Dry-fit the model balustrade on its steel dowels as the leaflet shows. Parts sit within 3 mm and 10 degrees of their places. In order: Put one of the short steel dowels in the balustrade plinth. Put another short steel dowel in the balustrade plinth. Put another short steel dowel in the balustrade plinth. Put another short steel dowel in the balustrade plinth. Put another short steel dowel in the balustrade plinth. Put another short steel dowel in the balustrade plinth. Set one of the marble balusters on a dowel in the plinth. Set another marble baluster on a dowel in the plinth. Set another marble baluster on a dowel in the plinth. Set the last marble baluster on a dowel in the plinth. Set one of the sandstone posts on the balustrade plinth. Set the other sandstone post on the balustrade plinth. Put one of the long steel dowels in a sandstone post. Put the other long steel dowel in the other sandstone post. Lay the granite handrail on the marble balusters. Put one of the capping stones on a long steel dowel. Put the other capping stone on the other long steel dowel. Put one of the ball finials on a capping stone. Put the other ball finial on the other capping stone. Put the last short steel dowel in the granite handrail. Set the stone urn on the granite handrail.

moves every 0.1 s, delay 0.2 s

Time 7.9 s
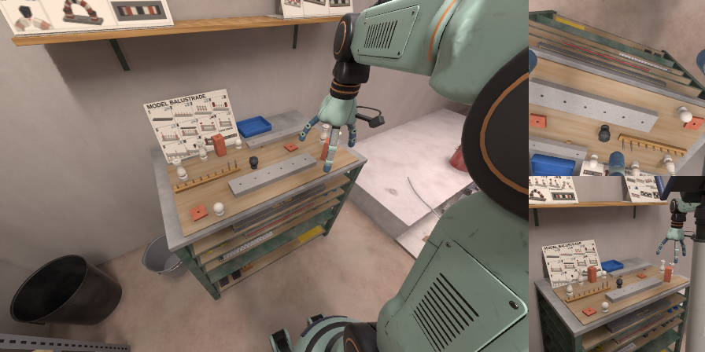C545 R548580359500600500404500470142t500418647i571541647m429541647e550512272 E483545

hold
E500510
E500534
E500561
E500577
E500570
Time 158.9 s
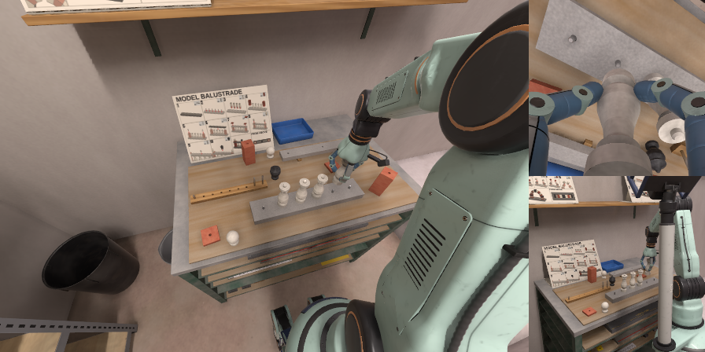C549 R573626360500600500403500474033t500477647i522513646m478513646e557517288 E486550

R500517500
R500517500
R500513501500500500500
R500508500
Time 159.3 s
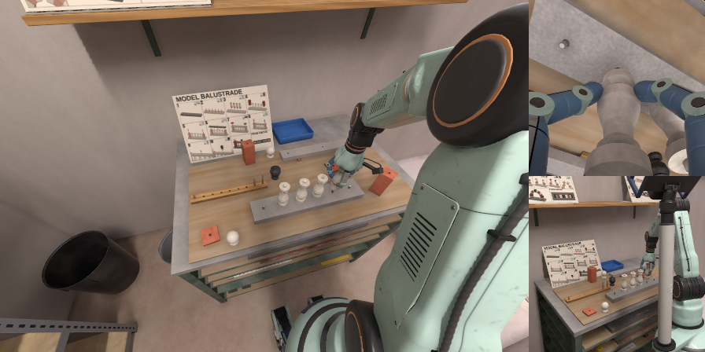C549 R573634360500600500403500474033t500477647i522513646m478513646e558519292 E486550

R500504500
hold
hold
hold
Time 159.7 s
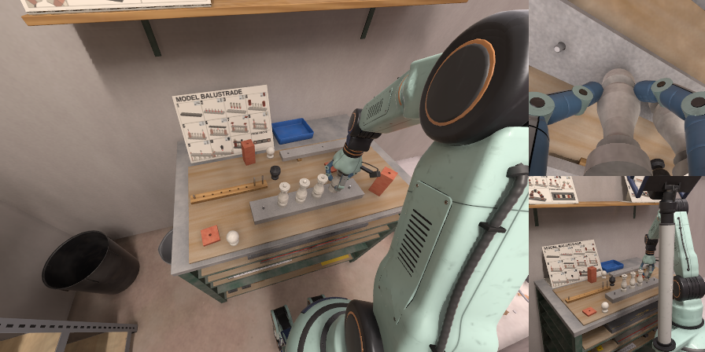C549 R573637360500600500403500474033t500477647i522513646m478513646e558520294 E486550

R500500499
R501501499
R501502499
R501503499
R500504500
R500503500
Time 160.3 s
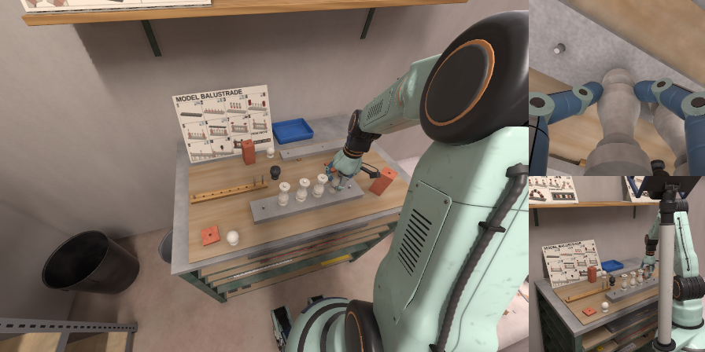C549 R573638360500600500403500474033t500477647i522513646m478513646e558520294 E486550

hold
hold
hold
R500501500
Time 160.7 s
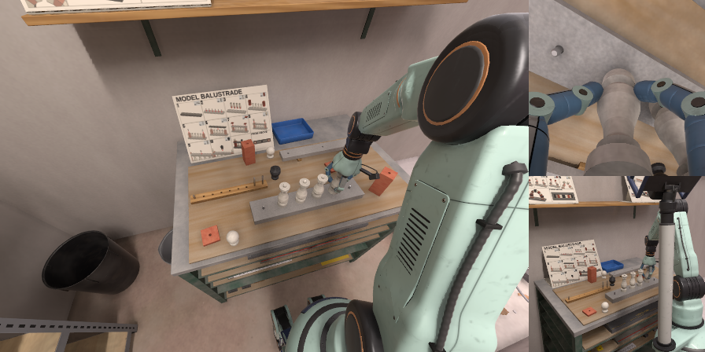C549 R573639360500600500403500474033t500477647i522513646m478513646e558521295 E486550

R500503500
R500504500
R500504500
R500503500
R500502500
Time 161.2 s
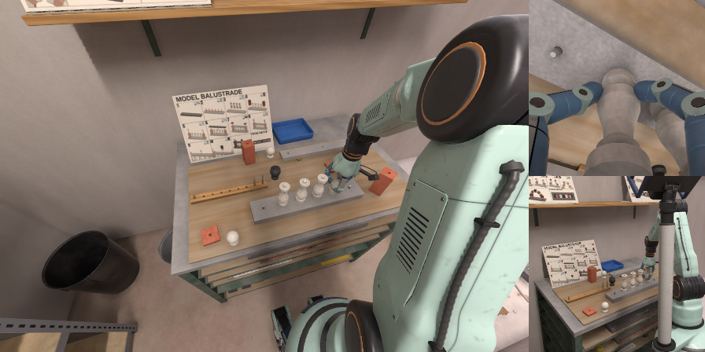C549 R573640360500600500403500474033t500477647i522513646m478513646e559521295 E486550

R500501500
hold
hold
R500501500t500506498i492495497m509494497
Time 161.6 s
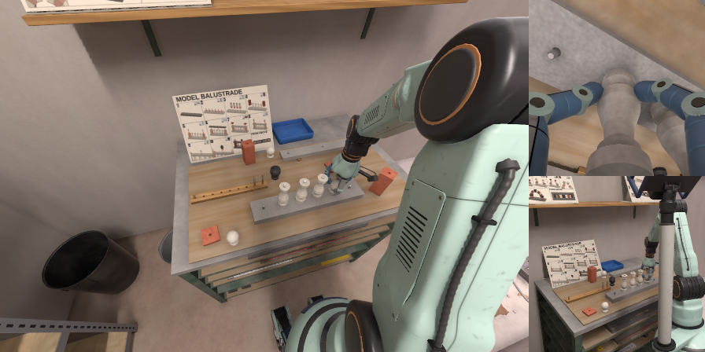C549 R573642360500600500403500474033t500478647i522513646m478513646e559522296 E486550

Rt500499500i499500500m500499500
Rt500498500i502501500m498501500
Rt500496500i503502500m497502500
Rt500488500i509505500m492505500
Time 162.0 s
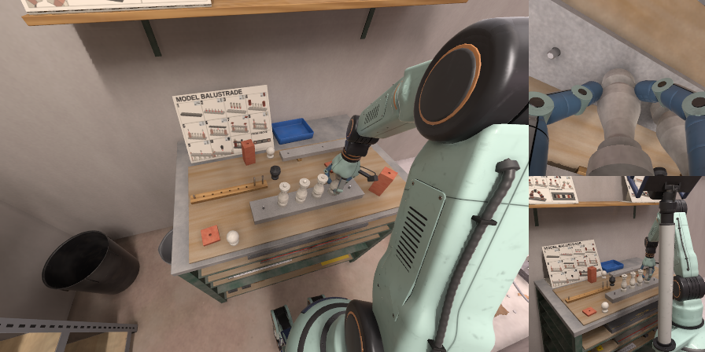C549 R573642360500600500403500474036t500476647i523514646m477514647e559522296 E486550

Ri509505501m491505500
Rt500493500i505502501m495502500
Ri501500500m499500500
hold
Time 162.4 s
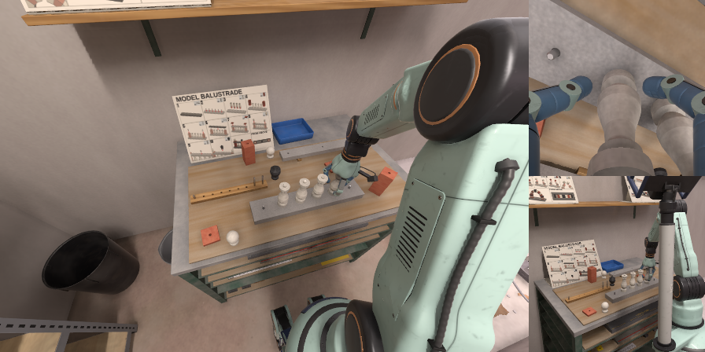C549 R573642360500600500403500474056t500465647i531519647m468518647e559522296 E486550

hold
R500496500m501500500
R500491500
R500483500
R500476500
R500470501
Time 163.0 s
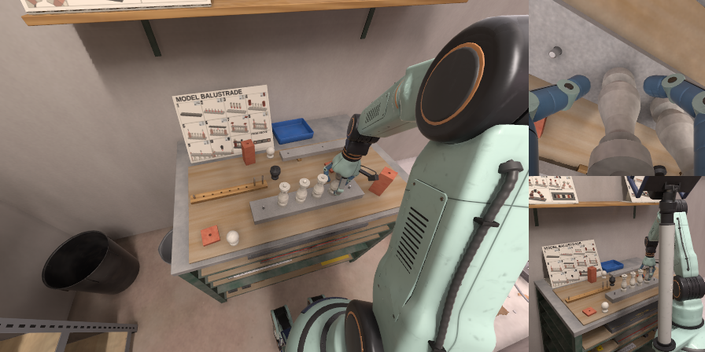C549 R573640360500600500403500474055t500465647i530518646m469518647e558521295 E486550

R499468501
R500467501
R501468500i501500500
R506469501500504500500
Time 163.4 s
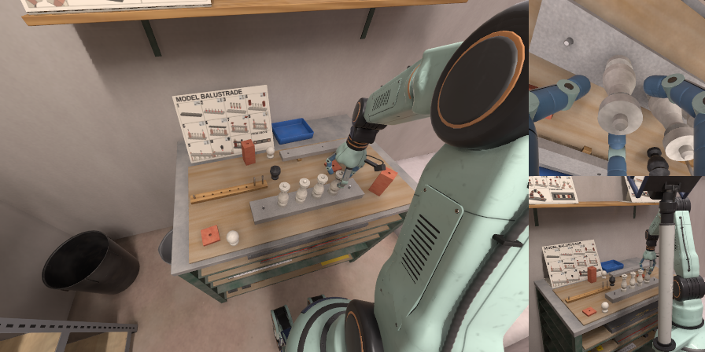C549 R573628360500600500403500474054t500465647i530518646m470518647e557518289 E486550

R512472501500508500500t500498500i502501500m498501500
R520484503499512500500
R527496505499515500500t500497500i502501500m497501500
R530502506500517500500
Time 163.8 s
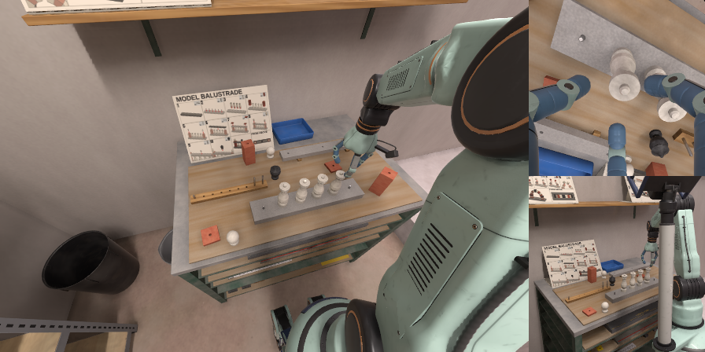C549 R576614360500600501402500480055t500465647i531518646m469518647e557515283 E486550

R531504505500518500500t500498500i502501500m498501500
R530504504500518500500
R529504505500518500500t500497500i503502500m498502500
R530504505500518499500i502501500m498501500
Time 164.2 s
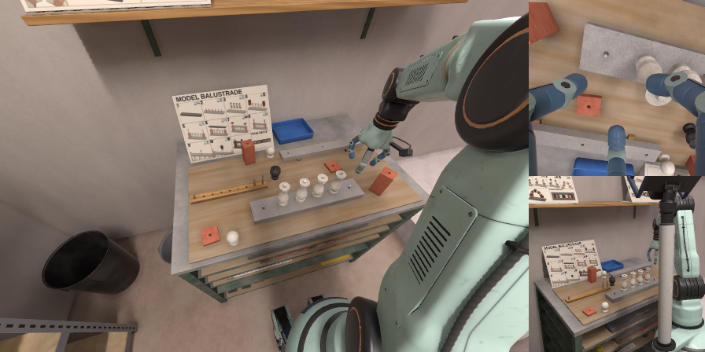C549 R588614362499600500400499505061t500462647i533519646m467519647e561517287 E486550

R530505505500518499500t500497500i503502500m497502500
R530504505500518500500i502501500m498501500
R531503505500518500500t500498500i502501500m498501500
R531502505500518499500t500498500m498501500
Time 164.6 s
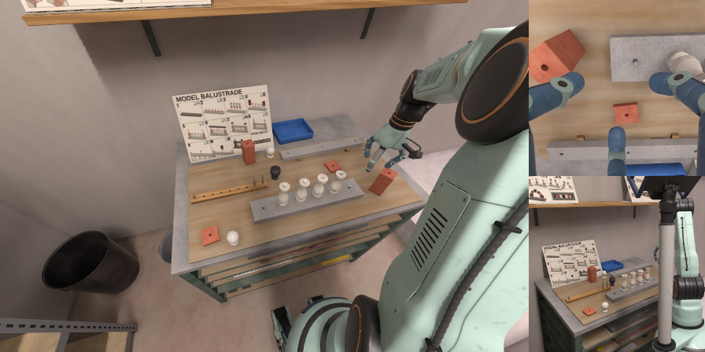C549 R603616365499600500406500535067t500458647i536521646m464521647e568521293 E486550

R531503505500518499500t500497500i502501500m498501500
R529508505501517499500m498501500
R526513505501515500500
R516519503500510500500
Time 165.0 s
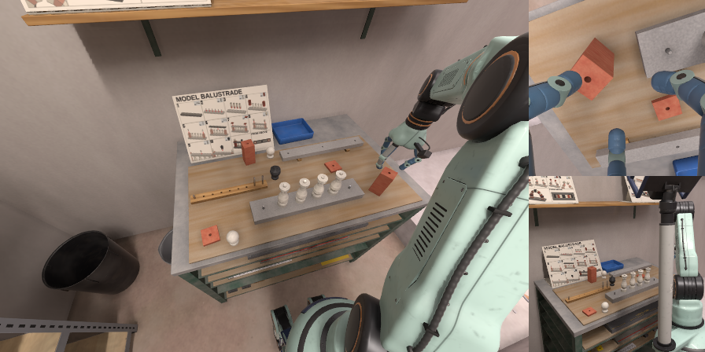C549 R614617367499600500417500556071t500456647i537521646m463522647e573524297 E486550

R507524502500504499500
R502525501500501499500
R500525500
R500525500
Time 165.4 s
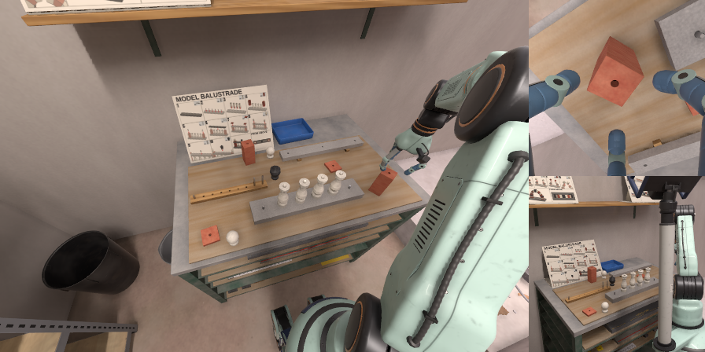C549 R622624368500600500427500569073t500455647i538522646m462522647e578528301 E486550

R500525500
R501524500
R501523500
R501517500
